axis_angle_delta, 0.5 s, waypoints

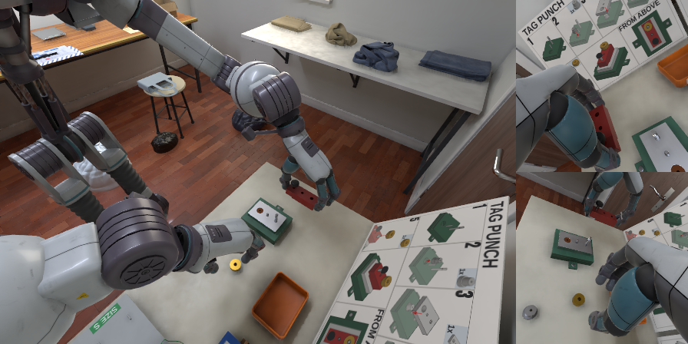R 620 -126 105, 0 0 -100, 62 79 0, 47, tips 21 24 153, 34 92 155, 9 92 155. L 710 103 115, 3 0 -100, -97 22 -3, 79, tips 22 -7 154, 30 -105 155, 6 -106 155. Base. Camera 750 -295 607, -26 62 -74, 91 42 3

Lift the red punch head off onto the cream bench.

right position: -0.1 0.0 0.0; gripper: 4.7; thumb: 0.0 0.0 0.0; index: 0.0 -0.1 -0.1; middle: 0.0 0.0 0.0
left position: 3.4 2.7 -6.8; rotation: -0.30 -0.76 0.57 0.6; gripper: 6.4; thumb: 0.1 -1.9 0.0; index: 0.0 1.3 0.0; middle: 0.0 0.6 -0.1
base: 0.0 0.0 0.0
